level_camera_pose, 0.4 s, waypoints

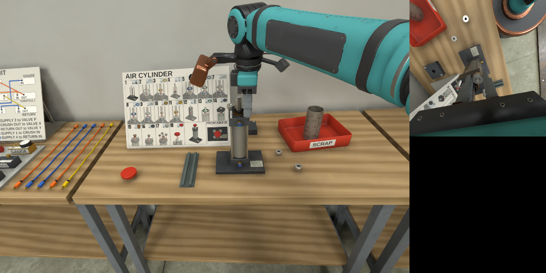R 95 318 595, 0 100 0, -21 0 -98, 24. Base. Camera 539, -5 56 83, 100 9 0
R524580399500600500479500402024 B500500500

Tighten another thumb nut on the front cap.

R524580398500600500436500423000
